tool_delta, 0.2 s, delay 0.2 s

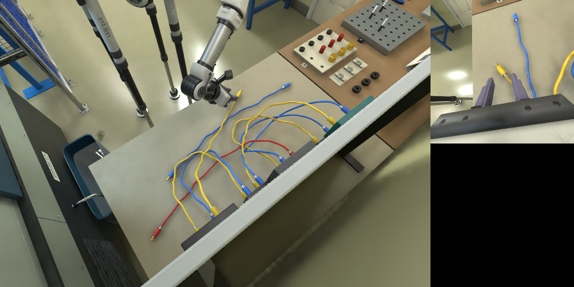R 58 725 555, 57 70 42, 59 0 -81, 35. Base. Camera 769, -1 90 43, 100 1 0

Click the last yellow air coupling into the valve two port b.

R507499540497500503500 B500500500
